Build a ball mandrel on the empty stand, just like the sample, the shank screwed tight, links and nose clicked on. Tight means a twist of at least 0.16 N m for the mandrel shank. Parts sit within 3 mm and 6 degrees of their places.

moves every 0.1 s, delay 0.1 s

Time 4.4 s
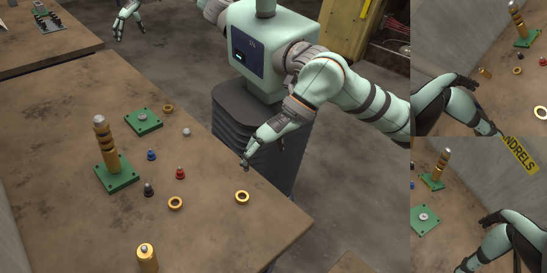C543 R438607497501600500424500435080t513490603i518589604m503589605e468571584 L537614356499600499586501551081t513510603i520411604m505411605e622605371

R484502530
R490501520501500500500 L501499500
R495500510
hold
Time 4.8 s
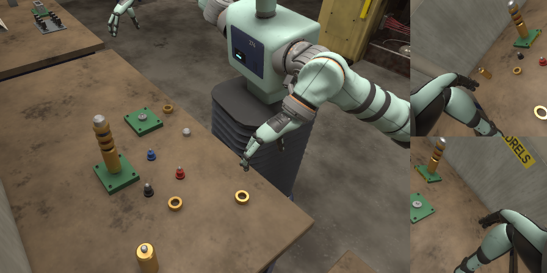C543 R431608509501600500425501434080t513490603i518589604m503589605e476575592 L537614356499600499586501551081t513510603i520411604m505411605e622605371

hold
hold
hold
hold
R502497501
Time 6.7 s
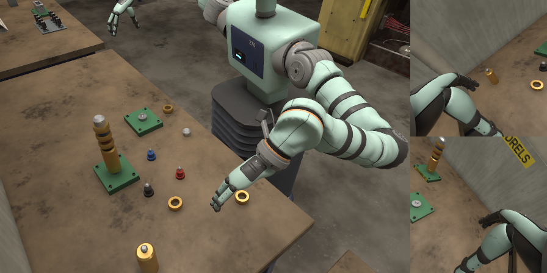C543 R431607509501600501425501434080t513490603i518589604m503589605e476575592 L521624339488598516578499563081t513510603i520411604m505411605e605615363

L448520484501496499500e452502492
L448516488498497497500e451496494
L451511490495497497500e452490496
L456505491492497496500e456487498
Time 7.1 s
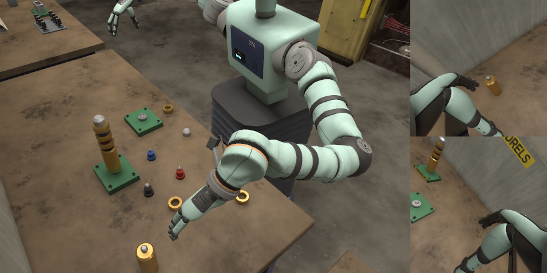C543 R431607509501600501425501434080t513490603i518589604m503589605e476575592 L496635330490597521573493568081t513510603i520411604m505411605e584616359

L462498491490498496500e460483500
L468494491490498496500e465482502
L475489492490498497500e472481504
L482489493491498498500e478485504
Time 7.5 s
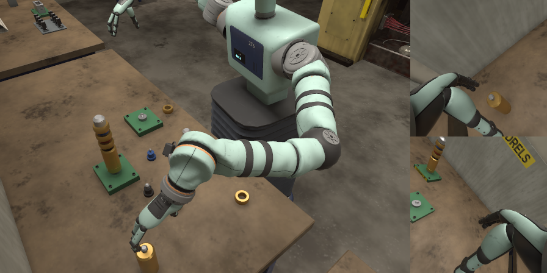C543 R431608509501600501425501434080t513490603i518589604m503589605e476575592 L479637324497600509571496571081t513510603i520411604m505411605e566609359

L489490495492499499500e485489503
L495494498495499499500e491495502
L499496499e495498501
hold
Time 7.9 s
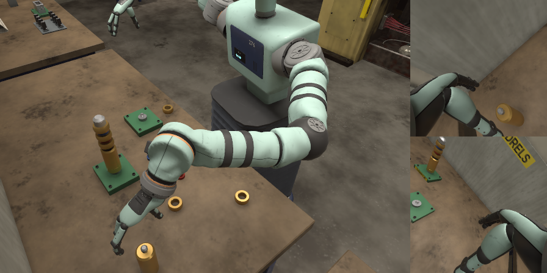C543 R431608509501600501425501434080t513490603i518589604m503589605e476575593 L473633322500600499569501572081t513510603i520411604m505411605e559603360

hold
hold
hold
hold
L502497501
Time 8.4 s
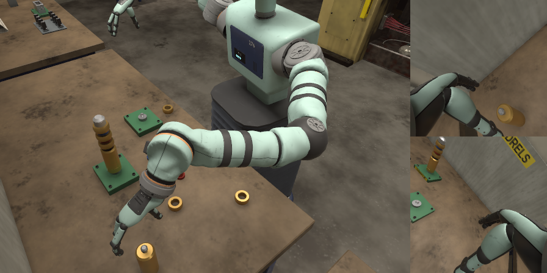C543 R431608509501600501425501434080t513490603i518589604m503589605e476575593 L473633321500600499569501572081t513510603i520411604m505411605e559603360

hold
L502497501
hold
hold
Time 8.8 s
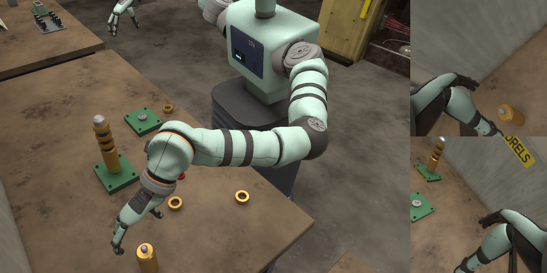C543 R431608509501600501425501434080t513490603i518589604m503589605e476575593 L473633321500600499569501572081t513510603i520411604m505411605e560603360

L501514501t500499500i500504501m500502500
L501531501t500493501i500510501m500507500
L501542500t500489501i500513501m500512500
L501547500t500492501i500505500m500512500
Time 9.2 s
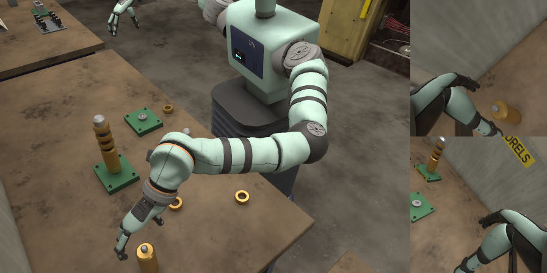C543 R431608509501600501425501434080t513490603i518589604m503589605e476575593 L473642322500600499569501572078t513507604i520418606m505415605e560606360

L501539501t500494500i500504500m500505500
L501526501t500499500i501500500
L502512501t500492501i500505500m500502500
L501502501t500498500i500501500m500502500
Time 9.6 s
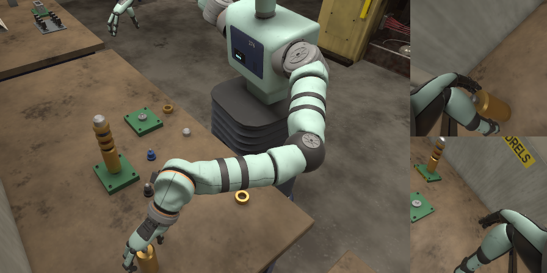C543 R431608509501600501425501434080t513490603i518589604m503589605e476575593 L473658321500600499569501572065t513500604i520423606m505422605e561614360

Lt500493500i500502500m500503500
Lt500501500i500499500m500501500
Lt500500499i500502500m500503500
L501499501500501500500t500495500i500507500m500508500
Lt500490500i500511500m500512500
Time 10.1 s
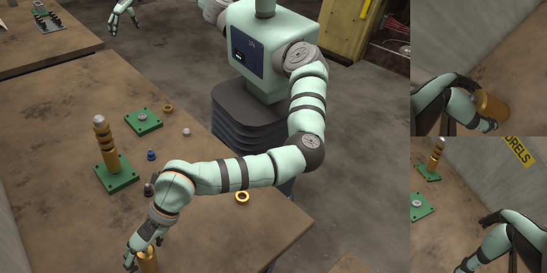C543 R431608509501600501425501434080t513490603i518589604m503589605e476575593 L473658321500600499569501572058t513496605i520425606m505425605e561614360

Lt500488500i500511500m500512500
Lt500489500i500512500m500512500
Lt500490500i500500499m500499500
L502498501t500497499i499503499m500503498
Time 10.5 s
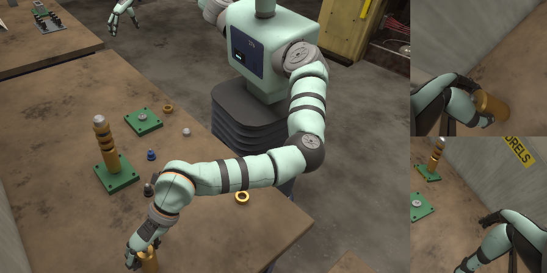C543 R431608509501600501425501434080t513490603i518589604m503589605e476575593 L473658321500600499570501572038t513486605i520435606m505435606e561614360

Lt501485497i499509498m500509497
L501496501t502475492i498516497m500516495
L501489503t502472491i498518497m500517495
L500480508t502470490i498518496m499518494
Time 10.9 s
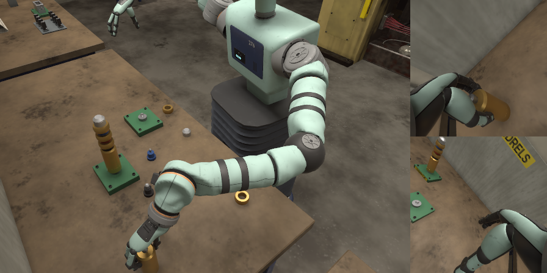C543 R431608509501600501425501434080t513490603i518589604m503589605e476575593 L473658321500600499570501572036t513484605i521436605m505435605e561614360

L497471522500499501500
L495465536
L493469546500499500500m500516495
L492476550500498500500
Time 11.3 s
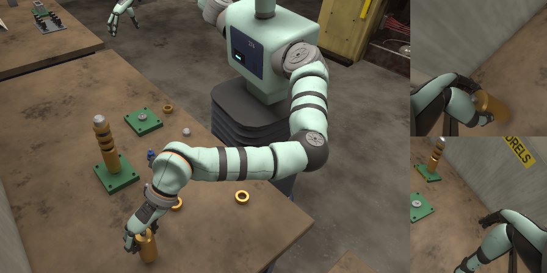C543 R431607508501600501425501434080t513490603i518589604m503589605e476575593 L472649330500600499569501572035t513484605i521437605m504437605e562611360

L491481551500496500500
L490484551500495500500
L491485552500495500500
L492485552500494500500
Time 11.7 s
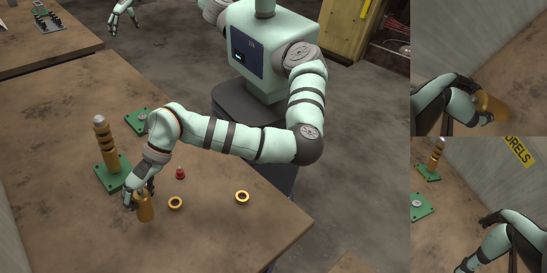C543 R431608509501600501425501434080t513490603i518589604m503589605e476575593 L468643349500600498566501575035t513484605i521437605m504437605e558608360

L492486553500493500500
L491487553500493500500
L491488553501494500500
L492489553500494500500
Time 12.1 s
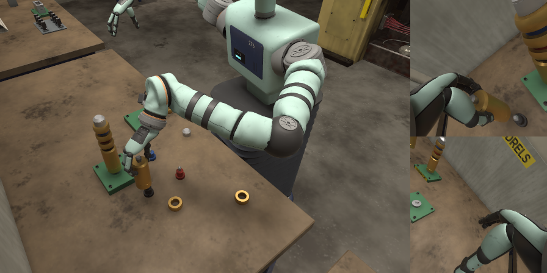C543 R431608509501600501425501434080t513490603i518589604m503589605e476575593 L463639374500600498557502582035t513484605i521437605m504437606e546605364

L492490553500493500500
L491491552500493500500
L492492552500494500500
L492493552500494500500
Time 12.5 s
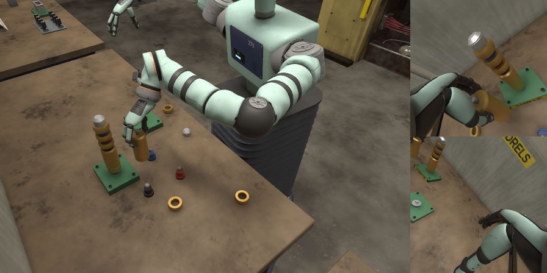C543 R431608509501600501425501434080t513490603i518589604m503589605e476575593 L458637397500600498548502588035t513484605i521437605m504437606e531598373

L492494551501493500500
L493495551501493500500e471476539
L493496551500494500500e474472544
L493497551500495500500e477473548
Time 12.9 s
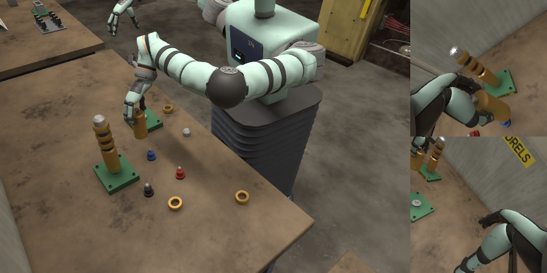C543 R431608509501600501425501434080t513490603i518589604m503589605e476575593 L454636419500600498539501592035t513484605i521437605m504437606e517588388

L494498551500496501500e480478550
L494501550501497501500e483484551
L493504546501498501500e486492549
L494507541e488502543
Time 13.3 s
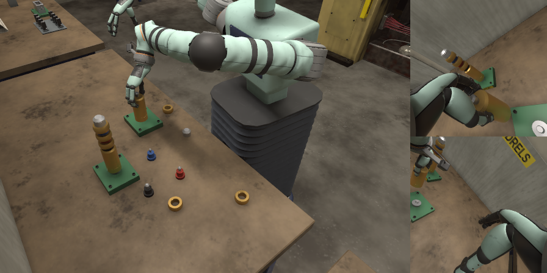C543 R431608509501600501425501434080t513490603i518589604m503589605e476575593 L450638439501600498533502594035t513484605i521437605m504437606e508578410

L497510529
L499510515
L501504505
L503499501500500500500
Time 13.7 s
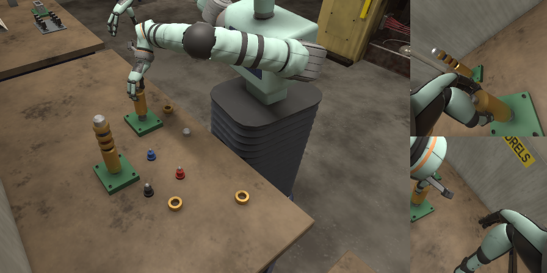C543 R431608509501600500425501434080t513490603i518589604m503589605e476576592 L447644455500600498532502595035t513484605i521437605m504437606e504580424

hold
hold
hold
hold
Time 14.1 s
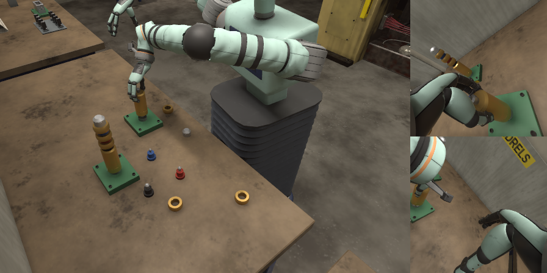C543 R431608509501600500425501434080t513490603i518589604m503589605e476575592 L447645456501600498532502595035t513484605i521437605m504437606e504580424

L502495498
hold
hold
hold
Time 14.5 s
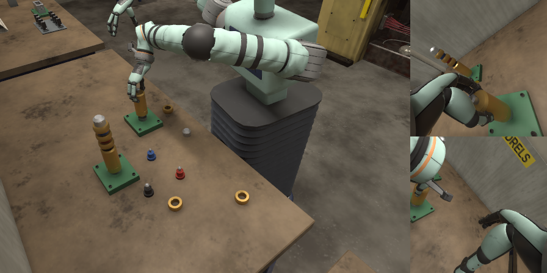C543 R431608509501600500425501434080t513490603i518589604m503589605e476575592 L447645455501600498532501595035t513484605i521437605m504437606e504580424

Lt504470489i497518495m501516494
hold
L501496499
hold
L501497499
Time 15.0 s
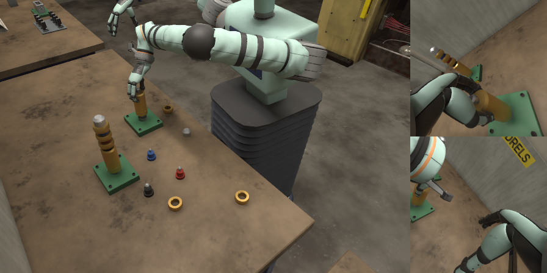C543 R431608509501600500425501434080t513490603i518589604m503589605e476575592 L447645455501600498532502595035t514484604i521437605m505437605e504581424

L501499499
L502500499
L502500500
L502499500
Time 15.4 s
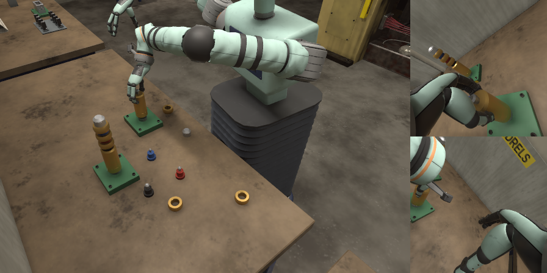C543 R431608509501600500425501434080t513490603i518589604m503589605e476575592 L447646455501600498532502595035t514484604i521437605m505437605e504581424

L502499500
L501498500500504501500t503470490i498516496
L501498501500510500500
L501498500500519500500
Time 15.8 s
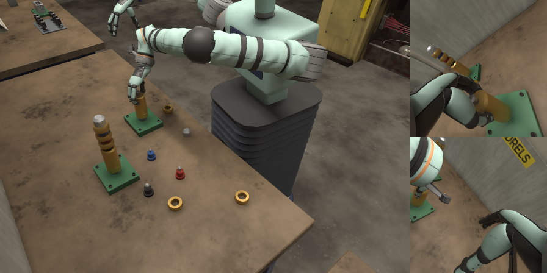C543 R431608509501600500425501434080t513490603i518589604m503589605e476575592 L447647455500600498534502594035t512484604i521437605m505437605e503582423

L501498500501530500500
L502498500501539500500
L502498500500544500500
L502498501500546500500
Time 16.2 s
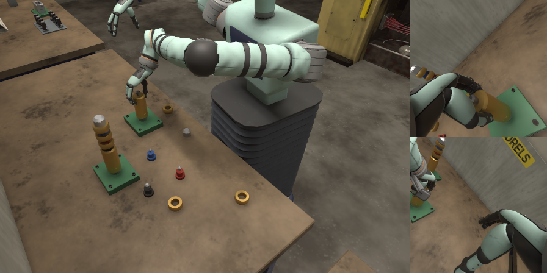C543 R431608509501600500425501434080t513490603i518589604m503589605e476575592 L447647455500600498570501572035t512484604i521437605m505437605e505586411

L502498501501546500500
L502497500501546500500t505470490i497516496
L502497501500547500500
L502498501500547500500
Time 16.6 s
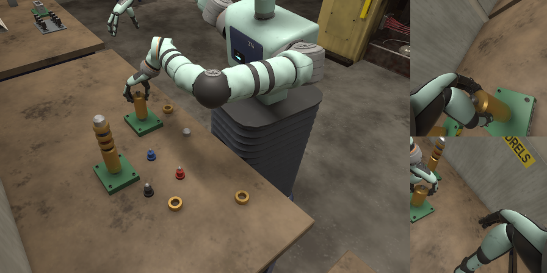C543 R431608509501600500425501434080t513490603i518589604m503589605e476576592 L447647455499600499600501510035t512484604i521437605m505437605e512598394

L502498500500547500500
L502497501500546500500
L502497501501546500500
L502497500501547500500
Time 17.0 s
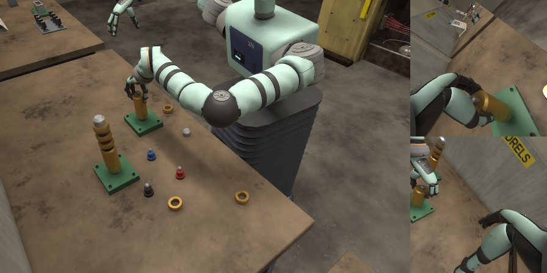C543 R431608509501600500425501434080t513490603i518589604m503589605e476576593 L448647455499600499582501442035t513485604i521437605m505437605e516607388

L502497500500547500500
L502497501500544501500
L503497501500540501500
L503497501500530500500
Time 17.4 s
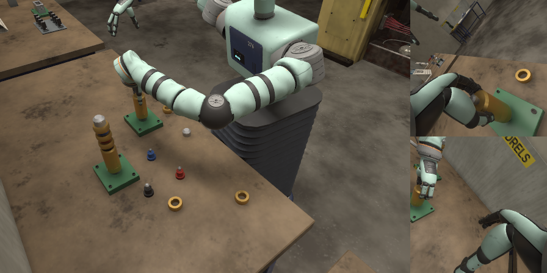C543 R431608509501600501425501434080t513490603i518589604m503589605e476576593 L448647455499600502526502403035t514485604i521437605m505437605e513612394

L503497501499514500500
hold
L503497500
hold
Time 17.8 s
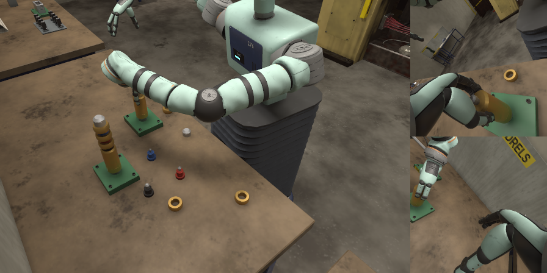C543 R431608509501600501425501434080t513490603i518589604m503589605e476576593 L448647455499600502499502400035t514485604i521438605m505438605e509612400

L503500500t501484497i499508499m500508498
L502501500t499500500i500501500m500501500
L502501500499499500500t500501500i500499500m500499500
L502501499499498500500t500501500i500498500m500498500
L501501499500492500500t501500500i500497500m500497500
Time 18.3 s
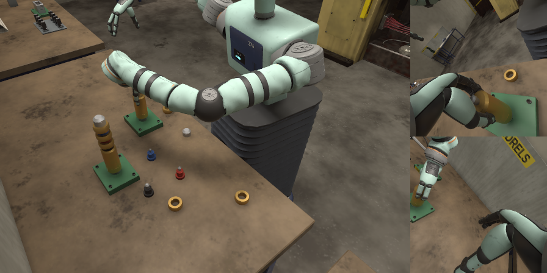C543 R431608509501600500425501434080t513490603i518589604m503589605e476576593 L448648455499600502499502400038t513488605i521437605m505437605e509612400

L501500499500482500500t501501500i500497500m500497500
L502499499499470500500t500507500i500492500m500492500
L502498499499459500500i499495500m500495500
L502498499500452500500t499504500i499496500
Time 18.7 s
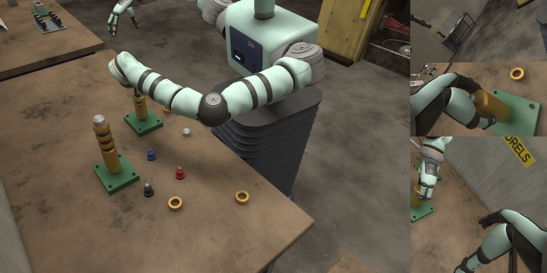C543 R431608509501600500425501434080t513490603i518589604m503589605e476576592 L448648455499600501527501404044t514490605i521433605m505433605e513612395

L502498500500450501500t499500500m500499500e510483485
L502498501500450501500t499498500
L502498501501449501500
L502499500501449500500
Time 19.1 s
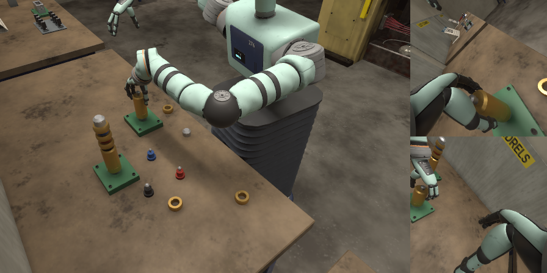C543 R431607509501600500425501434080t513490603i518589604m503589605e476575593 L448648455499600499585500447051t513493605i520429605m505429605e516605388

L501498499500449500500
L500498499499449500500
L501498500499449500500
L501498500499449500500
